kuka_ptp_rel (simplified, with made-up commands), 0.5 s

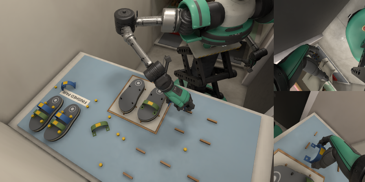R joints 82 109 -72 121 121 -60 -47, 372 -372 949, 0 -1 -100, 61 79 0, 68, tips 15 0 125, 24 82 125, 6 83 125, -10 42 56, -22 42 51. L joints -51 -2 4 135 -19 -101 43, 12 275 653, -77 -19 -61, -25 -78 57, 96, tips 15 12 123, 21 -106 124, 4 -106 125, -13 -107 122, -28 -104 102. Torso joints 211. Base. Camera 705 -572 1596, -58 5 -81, 23 97 -10

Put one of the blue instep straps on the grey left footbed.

R: PTP_REL {A1 1.91, A2 14.25, A3 -5.81, A4 0.06, A5 6.23, A6 -2.00, A7 -11.69}
R: GRIP(53.5)
L: PTP_REL {A1 0.03, A2 0.00, A3 -0.02, A4 0.03, A5 -0.03, A6 -0.06, A7 0.00}
